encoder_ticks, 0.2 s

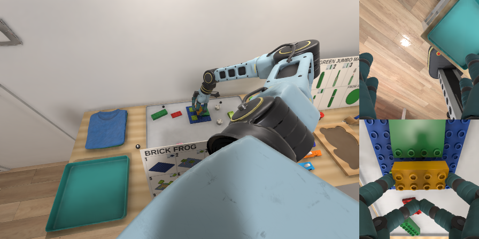R joints 26 90 -63 90 107 -45 -154, 370 -496 62, 16 20 -97, -79 61 0, 57, tips 18 -35 130, 19 38 131, -19 6 125, -19 -6 125. L joints 78 64 -54 100 -91 115 -56, 455 341 370, 0 0 -100, 0 -100 0, 112, tips 19 66 131, 19 -66 131, -19 -66 131, -19 66 131. Torso joints 727. Base. Head -48 55. Camera 101 -54 677, 38 -43 -82, -74 -67 0
2345,3076,1327,3071,3268,1538,298,57,18,-35,130,19,38,131,-19,6,125,-19,-6,125,2934,2780,1429,3190,1014,3358,1414,112,19,66,131,19,-66,131,-19,-66,131,-19,66,131,727,0,0,2048,1502,2673

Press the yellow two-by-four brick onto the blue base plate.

2350,3045,1332,3046,3235,1515,317,42,18,-8,123,19,-3,118,-19,-3,120,-19,3,120,2934,2779,1429,3190,1014,3358,1414,112,19,66,131,19,-66,131,-19,-66,131,-19,66,131,727,0,0,2048,1503,2673
